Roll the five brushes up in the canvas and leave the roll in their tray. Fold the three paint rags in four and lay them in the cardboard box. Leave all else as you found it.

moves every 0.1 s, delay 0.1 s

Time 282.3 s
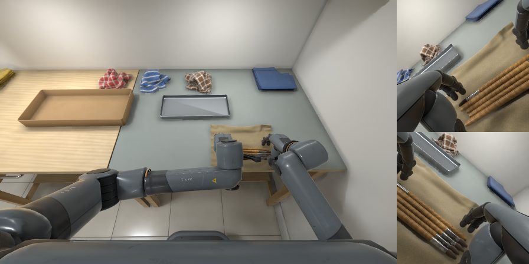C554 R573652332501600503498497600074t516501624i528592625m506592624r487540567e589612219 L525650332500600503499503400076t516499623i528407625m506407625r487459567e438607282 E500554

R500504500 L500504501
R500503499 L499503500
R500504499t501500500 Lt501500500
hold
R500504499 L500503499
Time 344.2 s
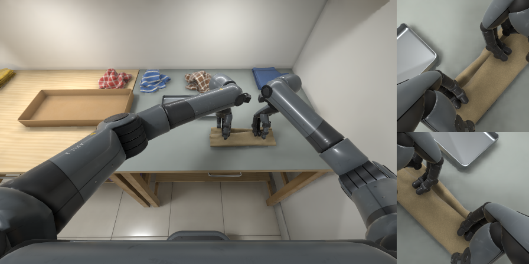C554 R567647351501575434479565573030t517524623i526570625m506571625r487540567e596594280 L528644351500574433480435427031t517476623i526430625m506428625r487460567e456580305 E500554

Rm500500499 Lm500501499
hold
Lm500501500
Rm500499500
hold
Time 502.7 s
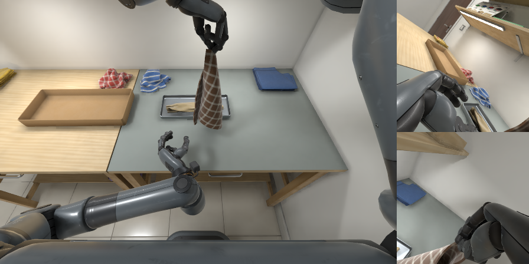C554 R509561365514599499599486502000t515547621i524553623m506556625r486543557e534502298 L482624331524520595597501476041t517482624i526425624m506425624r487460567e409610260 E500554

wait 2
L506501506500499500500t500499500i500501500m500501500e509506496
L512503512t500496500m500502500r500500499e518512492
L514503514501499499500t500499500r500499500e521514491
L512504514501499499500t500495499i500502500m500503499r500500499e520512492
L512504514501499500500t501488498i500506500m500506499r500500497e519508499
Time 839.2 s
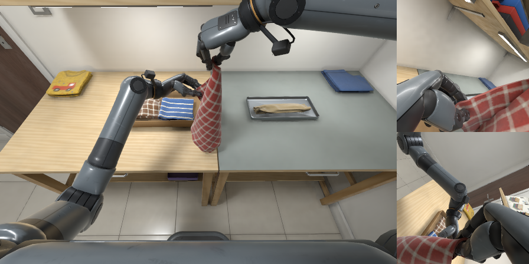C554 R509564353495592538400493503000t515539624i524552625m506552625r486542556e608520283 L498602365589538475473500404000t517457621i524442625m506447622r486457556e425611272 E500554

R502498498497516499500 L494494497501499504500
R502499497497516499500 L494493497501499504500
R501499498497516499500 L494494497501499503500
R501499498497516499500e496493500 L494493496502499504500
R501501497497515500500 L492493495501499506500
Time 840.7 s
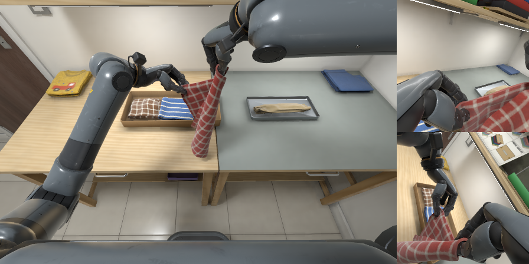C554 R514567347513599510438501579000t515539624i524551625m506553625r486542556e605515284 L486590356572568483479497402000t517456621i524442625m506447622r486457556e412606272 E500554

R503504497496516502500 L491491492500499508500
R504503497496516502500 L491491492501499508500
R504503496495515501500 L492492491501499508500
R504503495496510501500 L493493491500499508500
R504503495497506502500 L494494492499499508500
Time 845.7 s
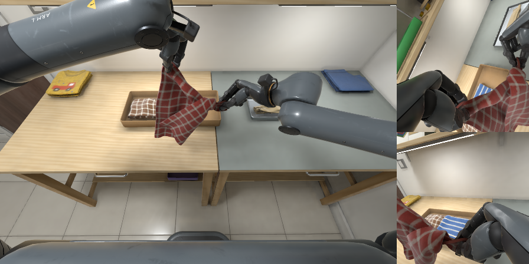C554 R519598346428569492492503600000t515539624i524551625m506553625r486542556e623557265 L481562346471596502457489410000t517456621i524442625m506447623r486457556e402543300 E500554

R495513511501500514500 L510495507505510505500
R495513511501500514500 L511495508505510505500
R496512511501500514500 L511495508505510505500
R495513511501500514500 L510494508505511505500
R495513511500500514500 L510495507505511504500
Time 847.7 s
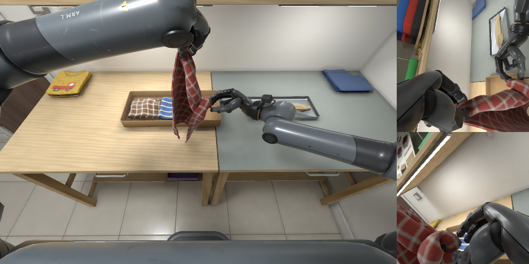C554 R513609356405531493492498600024t517527623i525567624m506567624r487540567e617570270 L490557354461588527432492427000t517456621i525442625m506447623r486457556e408540304 E500554

hold
R502500500 L501500500
R511503500500499501500e503484503 L501500500501502500500
R521506501500500502500e504474506 L501500500501504500500
R527507500500500502500e505473503 L501500500502504500500
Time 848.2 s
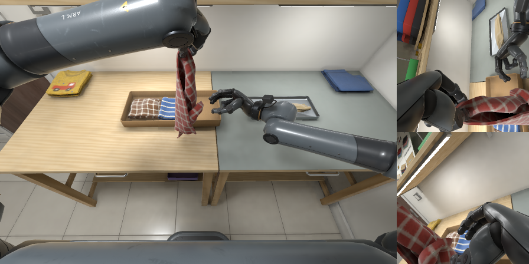C554 R515610356405531492492498600036t517520623i526573624m506573624r487540567e618568271 L490557355461588528431493428000t517456621i525442625m506447623r486457556e408540304 E500554

R528507500500500502500 L501500500502504501500
R527507500500500502500 L501500500502504501500
R528507500500500503500 L500500501501504500500
R528507500499500503500 L500500501501504500500
R526506499 L500500500502505501500
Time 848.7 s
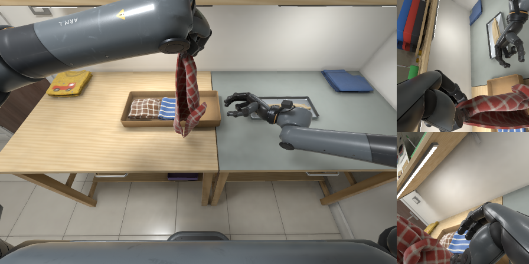C554 R529613357404527493492498600036t517520623i526573624m506573624r487540567e620558271 L490557355463587533426494433000t517456621i525442625m506447623r486457556e407541303 E500554

R527506500500499502500 L501500500502505501500
R527507500500499503500 L501500500502504500500
R528507500500500503500 L501499500501504500500
R526507499 L501500500501504500500
R516504499500500501500 L500500500501503500500
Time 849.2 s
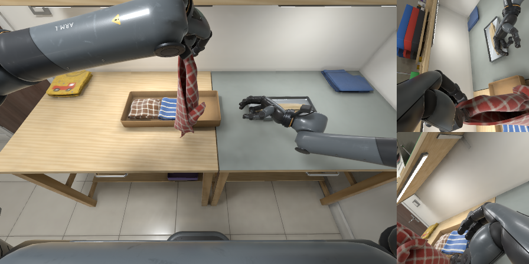C554 R544617356403523492491498600036t517520623i526573624m506573624r487540567e621556269 L491557355465585539421495439000t517456621i525442625m506447623r486457556e405542302 E500554

L500500500
R500500500
hold
R500500500
hold
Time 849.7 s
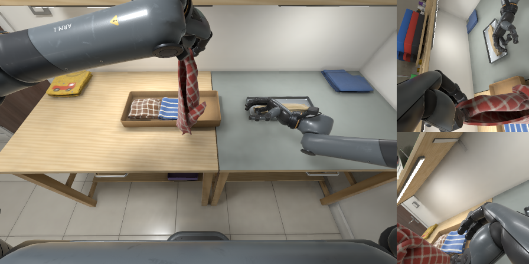C554 R548618356403522492491498600036t517520623i526573624m506573624r487540567e621556269 L491558356466585541419496441000t517456621i525442625m506447623r486457556e405542301 E500554

hold
hold
hold
hold
hold
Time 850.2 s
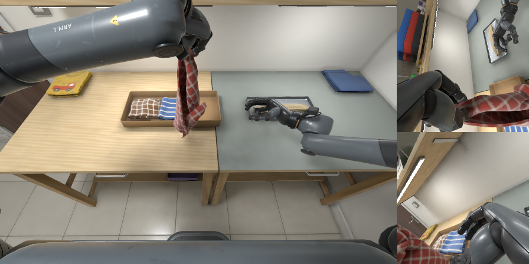C554 R548618356403522492491498600036t517520623i526573624m506573624r487540567e621556269 L491558356466585541419496441000t517456621i525442625m506447623r486457556e405542301 E500554

hold
hold
hold
hold
hold
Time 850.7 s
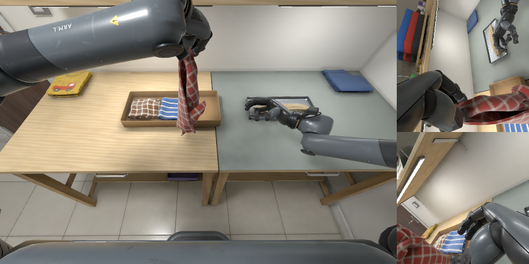C554 R548618356403522492491498600036t517520623i526573624m506573624r487540567e621556269 L491558356466585541419496441000t517456621i525442625m506447623r486457556e405542301 E500554

hold
hold
hold
hold
hold
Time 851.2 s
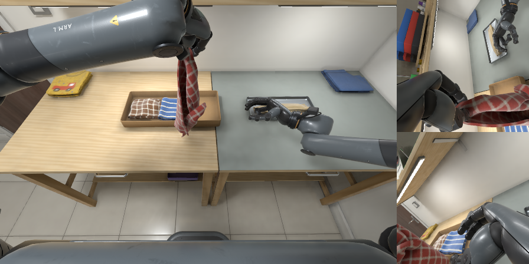C554 R548618356403522492491498600036t517520623i526573624m506573624r487540567e621556269 L491558356466585541419496441000t517456621i525442625m506447623r486457556e405542301 E500554

hold
hold
hold
hold
hold
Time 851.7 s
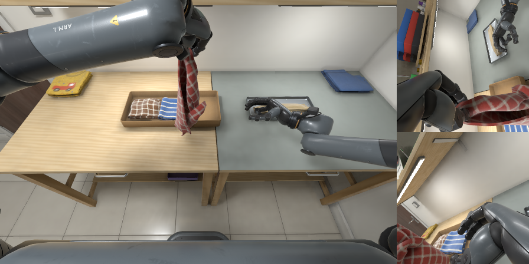C554 R548618356403522492491498600036t517520623i526573624m506573624r487540567e621556269 L491558356466585541419496441000t517456621i525442625m506447623r486457556e405542301 E500554

hold
hold
hold
hold
hold
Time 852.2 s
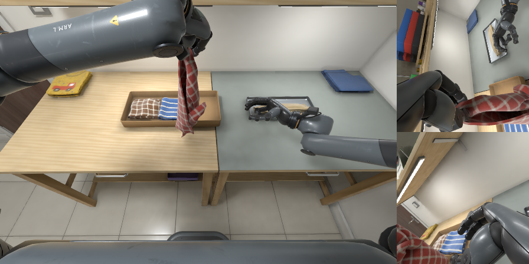C554 R548618356403522492491498600036t517520623i526573624m506573624r487540567e621556269 L491558356466585541419496441000t517456621i525442625m506447623r486457556e405542301 E500554

hold
hold
hold
hold
hold
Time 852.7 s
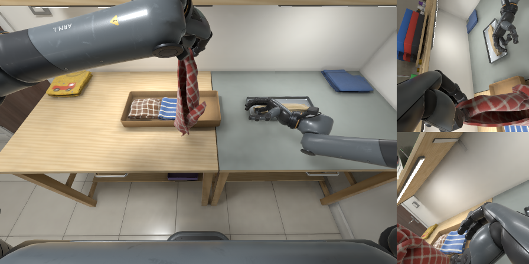C554 R548618356403522492491498600036t517520623i526573624m506573624r487540567e621556269 L491558356466585541419496441000t517456621i525442625m506447623r486457556e405542301 E500554

hold
hold
hold
hold
hold
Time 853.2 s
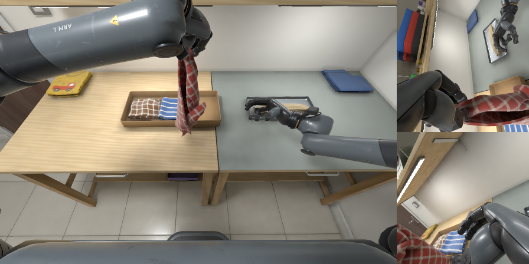C554 R548618356403522492491498600036t517520623i526573624m506573624r487540567e621556269 L491558356466585541419496441000t517456621i525442625m506447623r486457556e405542301 E500554

hold
hold
hold
hold
hold
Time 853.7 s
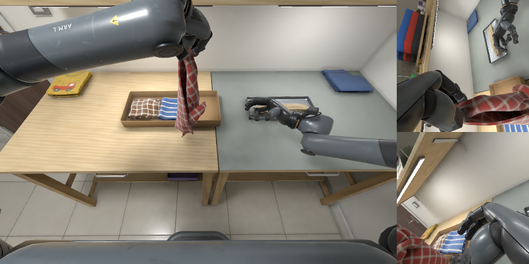C554 R548618356403522492491498600036t517520623i526573624m506573624r487540567e621556269 L491558356466585541419496441000t517456621i525442625m506447623r486457556e405542301 E500554

hold
hold
hold
hold
hold
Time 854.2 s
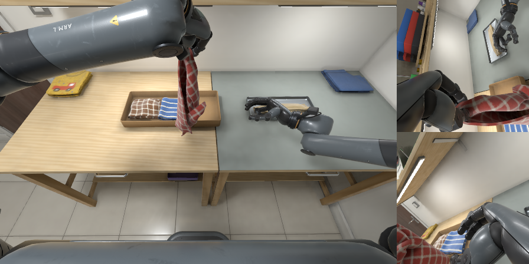C554 R548618356403522492491498600036t517520623i526573624m506573624r487540567e621556269 L491558356466585541419496441000t517456621i525442625m506447623r486457556e405542301 E500554

hold
hold
hold
hold
hold
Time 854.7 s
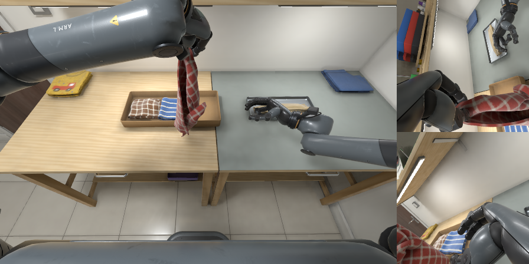C554 R548618356403522492491498600036t517520623i526573624m506573624r487540567e621556269 L491558356466585541419496441000t517456621i525442625m506447623r486457556e405542301 E500554

hold
hold
hold
hold
hold
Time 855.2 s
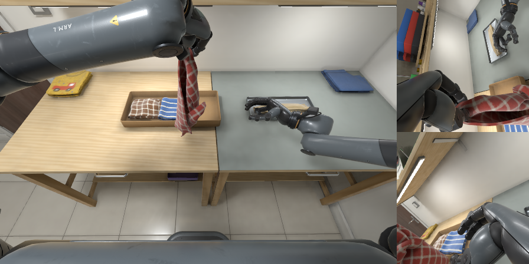C554 R548618356403522492491498600036t517520623i526573624m506573624r487540567e621556269 L491558356466585541419496441000t517456621i525442625m506447623r486457556e405542301 E500554

hold
hold
hold
L500487499
L499475499
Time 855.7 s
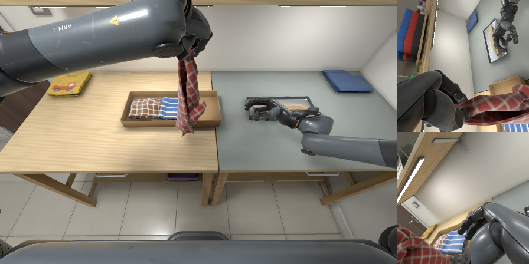C554 R548618356403522492491498600036t517520623i526573624m506573624r487540567e621556269 L491557356466585540419496441000t517456621i525442625m506447623r486457556e405542301 E500554

L500470499
L500470499
L500465500
L500461501e508479501
L500461500
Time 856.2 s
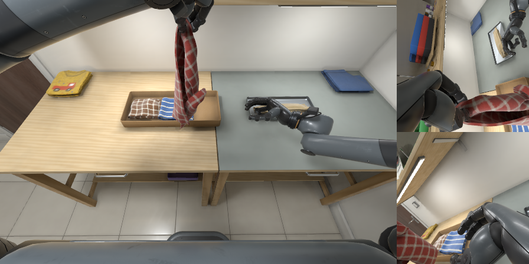C554 R548618356403522492491498600036t517520623i526573624m506573624r487540567e621556269 L491540356466585540419496441000t517456621i525442625m506447623r486457556e407535302 E500554

L500466499
L501496499
L501528500
L499546502
L499547502
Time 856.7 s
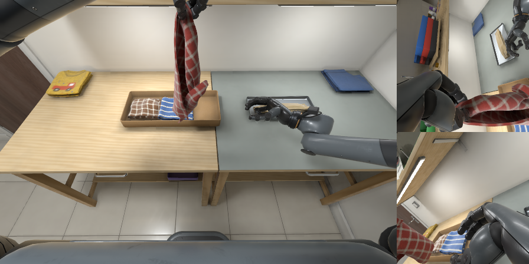C554 R548617356403522492491498600036t517520623i526573624m506573624r487540567e621556269 L491538356466585540419496441000t517456621i525442625m506447623r486457556e409531303 E500554

L500546500
L501539499
L501508499
L501474501e504484501
L500455501
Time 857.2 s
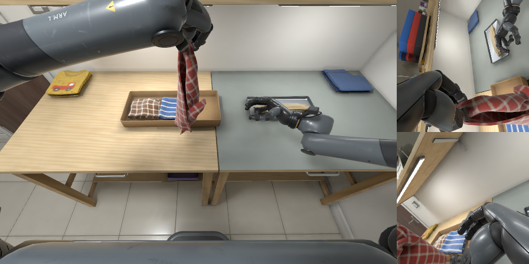C554 R548618356403522492491498600036t517520623i526573624m506573624r487540567e621556269 L491552356466585541419496441000t517456621i525442625m506447623r486457556e406541302 E500554

L499451500
L499452499
L500459499
L501491499
L501526499
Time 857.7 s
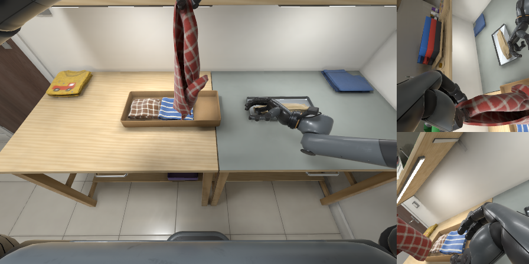C554 R548618356403522492491498600036t517520623i526573624m506573624r487540567e621556269 L491529356466585541419496441000t517456621i525442625m506447623r486457556e410529303 E500554

L499546499
L497548500
L497548500
L499541499e491517496
L500508499e497500498
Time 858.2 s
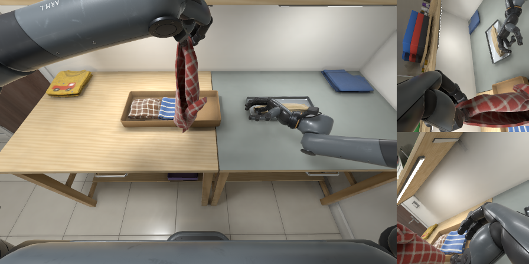C554 R548618356403522492491498600036t517520623i526573624m506573624r487540567e621556269 L491553356466585540419496441000t517456621i525442625m506447623r486457556e406539302 E500554

L500471499
L501454500
L501452500
L500453501
L499460500
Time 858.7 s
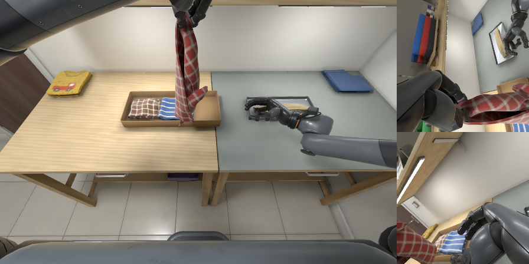C554 R548618356403522492491498600036t517520623i526573624m506573624r487540567e621556269 L491537356466585541419496441000t517456621i525442625m506447623r486457556e408533302 E500554

L499493499
L499527499
L499546500
L500547500
L501546500e491520497
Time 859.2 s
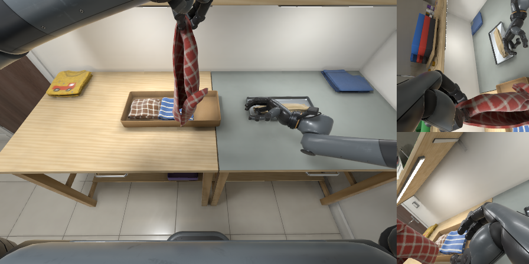C554 R548618356403522492491498600036t517520623i526573624m506573624r487540567e621556269 L490543356466585540419496441000t517456621i525442625m506447623r486457556e408534302 E500554

L501543500e494517497
L501527500e497509498
Le498503499
hold
hold
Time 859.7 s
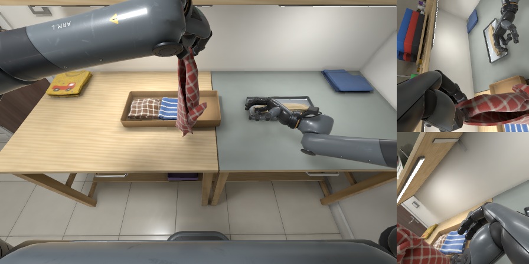C554 R548618356403522492491498600036t517520623i526573624m506573624r487540567e621556269 L491557356466585541419496441000t517456621i525442625m506447623r486457556e404541301 E500554

hold
hold
hold
hold
hold
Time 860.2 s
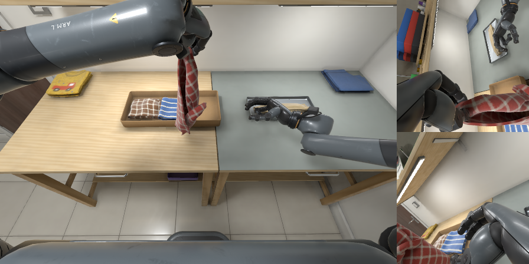C554 R548618356403522492491498600036t517520623i526573624m506573624r487540567e621556269 L491557356466585541419496441000t517456621i525442625m506447623r486457556e404541301 E500554

hold
hold
hold
hold
hold
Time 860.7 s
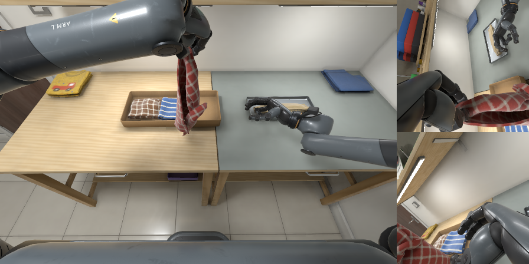C554 R548618356403522492491498600036t517520623i526573624m506573624r487540567e621556269 L491557356466585541419496441000t517456621i525442625m506447623r486457556e404541301 E500554

hold
hold
hold
hold
hold
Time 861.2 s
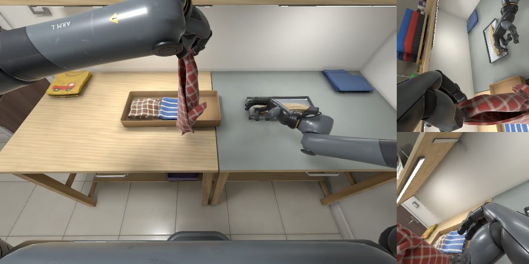C554 R548618356403522492491498600036t517520623i526573624m506573624r487540567e621556269 L491557356466585541419496441000t517456621i525442625m506447623r486457556e404541301 E500554

hold
hold
hold
hold
hold
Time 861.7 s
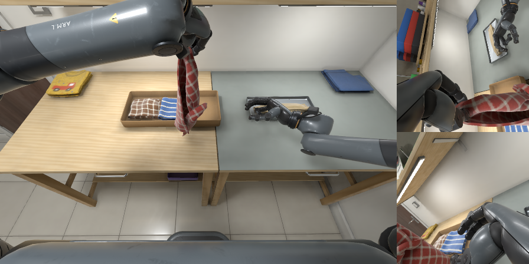C554 R548618356403522492491498600036t517520623i526573624m506573624r487540567e621556269 L491557356466585541419496441000t517456621i525442625m506447623r486457556e404541301 E500554

hold
hold
hold
hold
hold
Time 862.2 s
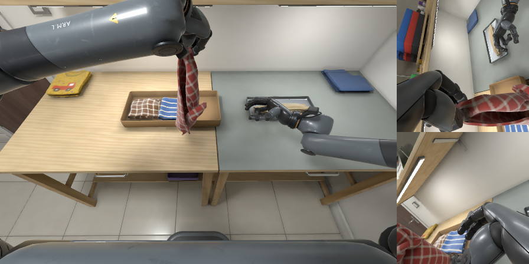C554 R548618356403522492491498600036t517520623i526573624m506573624r487540567e621556269 L491557356466585541419496441000t517456621i525442625m506447623r486457556e404541301 E500554

hold
hold
hold
hold
hold
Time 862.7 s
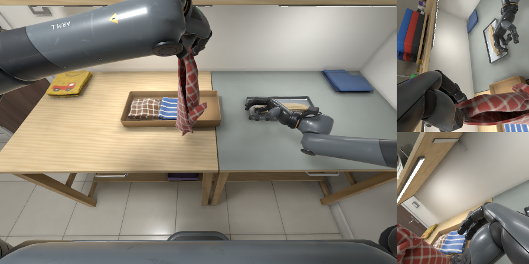C554 R548618356403522492491498600036t517520623i526573624m506573624r487540567e621556269 L491557356466585541419496441000t517456621i525442625m506447623r486457556e404541301 E500554

hold
hold
hold
hold
hold
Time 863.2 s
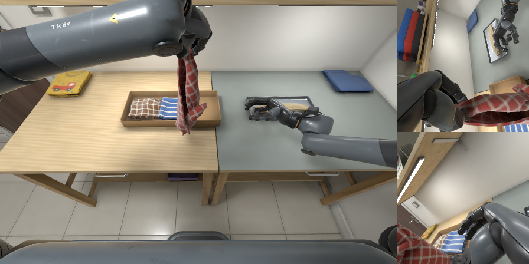C554 R548618356403522492491498600036t517520623i526573624m506573624r487540567e621556269 L491557356466585541419496441000t517456621i525442625m506447623r486457556e404541301 E500554

hold
hold
hold
hold
hold
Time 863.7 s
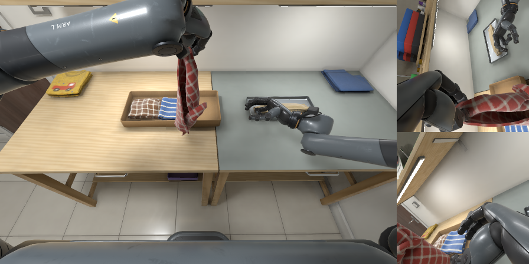C554 R548618356403522492491498600036t517520623i526573624m506573624r487540567e621556269 L491557356466585541419496441000t517456621i525442625m506447623r486457556e404541301 E500554

hold
hold
hold
hold
hold
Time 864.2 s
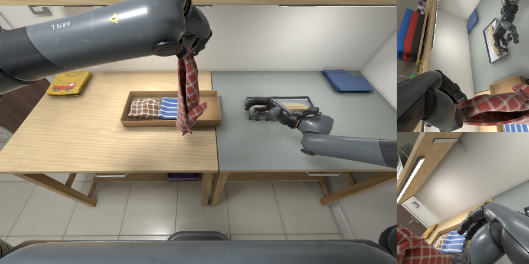C554 R548618356403522492491498600036t517520623i526573624m506573624r487540567e621556269 L491557356466585541419496441000t517456621i525442625m506447623r486457556e404541301 E500554

hold
hold
hold
hold
hold
hold
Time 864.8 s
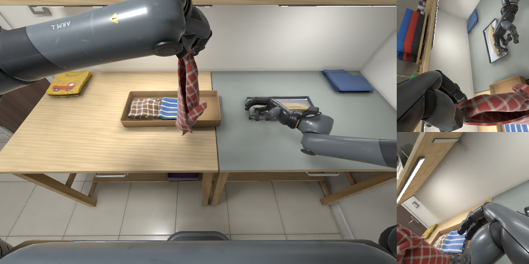C554 R548618356403522492491498600036t517520623i526573624m506573624r487540567e621556269 L491557356466585541419496441000t517456621i525442625m506447623r486457556e404541301 E500554

hold
hold
hold
hold
hold
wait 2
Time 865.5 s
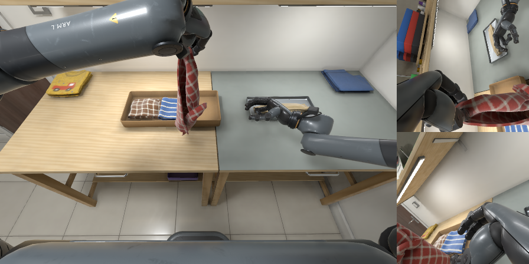C554 R548618356403522492491498600036t517520623i526573624m506573624r487540567e621556269 L491557356466585541419496441000t517456621i525442625m506447623r486457556e404541301 E500554

hold
hold
hold
hold
hold
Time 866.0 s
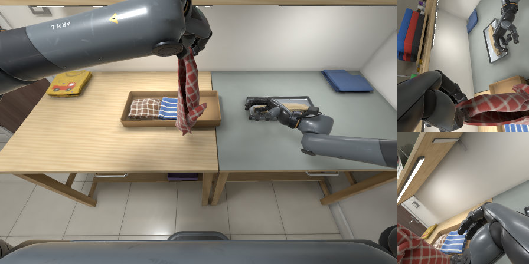C554 R548618356403522492491498600036t517520623i526573624m506573624r487540567e621556269 L491557356466585541419496441000t517456621i525442625m506447623r486457556e404541301 E500554

hold
hold
hold
hold
hold
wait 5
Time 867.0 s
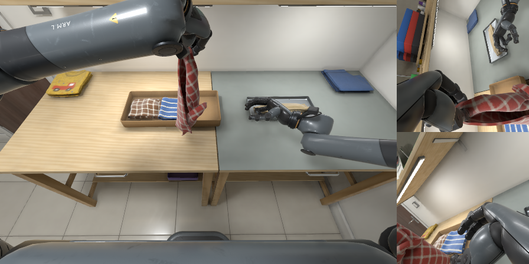C554 R548618356403522492491498600036t517520623i526573624m506573624r487540567e621556269 L491557356466585541419496441000t517456621i525442625m506447623r486457556e404541301 E500554

hold
hold
hold
hold
hold
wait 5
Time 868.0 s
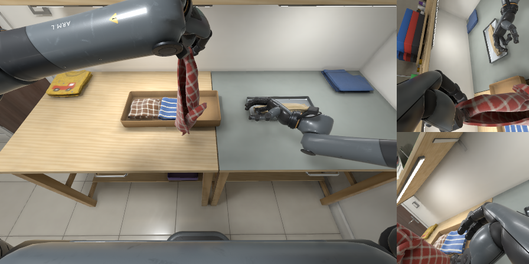C554 R548618356403522492491498600036t517520623i526573624m506573624r487540567e621556269 L491557356466585541419496441000t517456621i525442625m506447623r486457556e404541301 E500554

hold
hold
hold
hold
hold
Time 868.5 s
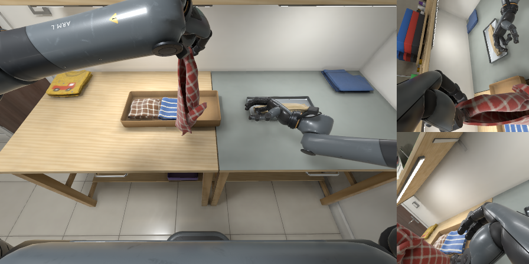C554 R548618356403522492491498600036t517520623i526573624m506573624r487540567e621556269 L491557356466585541419496441000t517456621i525442625m506447623r486457556e404541301 E500554

hold
hold
hold
hold
hold
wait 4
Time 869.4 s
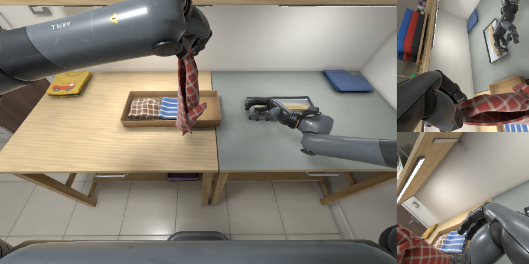C554 R548618356403522492491498600036t517520623i526573624m506573624r487540567e621556269 L491557356466585541419496441000t517456621i525442625m506447623r486457556e404541301 E500554

hold
hold
hold
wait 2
R499499499i500501500
R494493498505497495500
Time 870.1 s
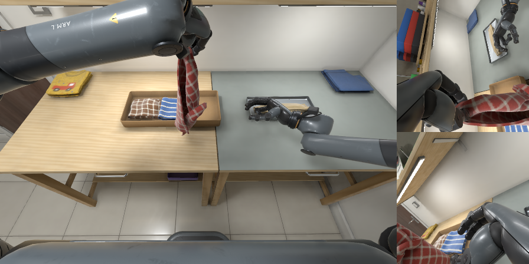C554 R548618356403522492491498600036t517520623i526573624m506573624r487540567e621556269 L491557356466585541419496441000t517456621i525442625m506447623r486457556e404541301 E500554

R489486497510494490500
R486483496513492488500
R486483496513492488500
R486484496513493488500
R486484495513493488500
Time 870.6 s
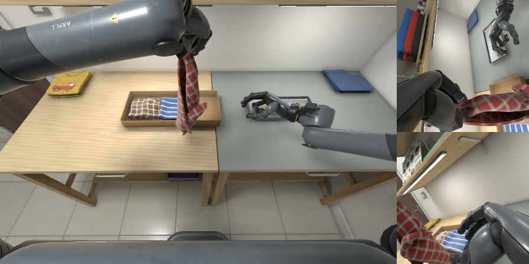C554 R543612355409539488480484597037t517520623i526573624m506573624r487540567e622551268 L491557356466585541419496441000t517456621i525442625m506447623r486457556e404541301 E500554

R486484495513492488500
R486484495512492488500t500499500i500501500m500501500
R486484495512492488500
R486485495513492488500
R485485494513492489500
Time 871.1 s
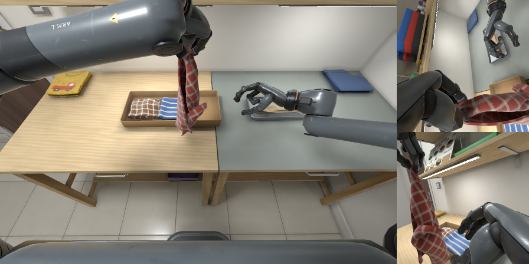C554 R536604353422561488462469587038t517520623i526574624m506574624r487540567e622545268 L491557356466585540419496441000t517456621i525442625m506447623r486457556e404541301 E500554

R486485495512493489500
R486484494512493488500
R485484494513492488500t500499500m500501500
R486484494513492488500
R486485495512492489500
